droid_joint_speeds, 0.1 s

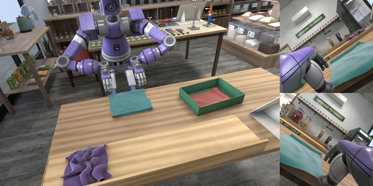R joints 71 47 -86 127 -33 -79 93, 501 -109 38, 64 0 -77, 77 0 64, 44, tips 15 17 124, 21 76 125, 4 76 125, -13 77 122. L joints 92 43 -111 127 -27 -90 107, 498 98 37, 64 0 -77, -77 0 -64, 44, tips 15 -18 124, 21 -77 126, 4 -77 125, -13 -76 122. Torso joints 382. Base. Camera 1483 -79 658, -81 14 -57, 22 97 -7

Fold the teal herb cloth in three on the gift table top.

[-0.15, -0.04, -0.06, -0.17, -0.31, 0.06, 0.17, 0.54, 0.000, 0.000, 0.000, 0.000, 0.000, 0.000, 0.000, 0.000, 0.000, 0.000, 0.000, 0.000, -0.20, -0.09, -0.07, -0.20, -0.32, -0.03, 0.12, 0.54, 0.000, 0.000, 0.000, 0.000, 0.000, 0.000, 0.000, 0.000, 0.000, 0.000, 0.000, 0.000, -0.002, 0.000, 0.000, 0.00]
